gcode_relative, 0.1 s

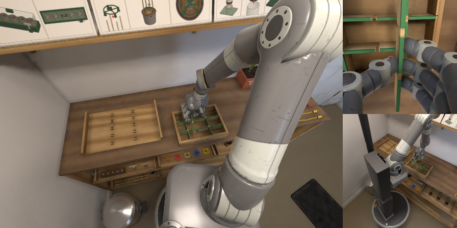R 477 93 144, -3 12 -99, -23 97 13, 0, tips 0 -13 176, 30 10 178, 0 10 178, -30 10 178. Base. Head 5 58. Camera 9 162 885, 53 5 -85, 9 -100 0

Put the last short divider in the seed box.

G91 G1 X2.3 Y-10.3 Z-2.8 A0.2 B0.0 C1.1 S0.0
M100 (thumb) 0.0 -1.0 1.1
M100 (ring) 0.0 -1.1 -0.4
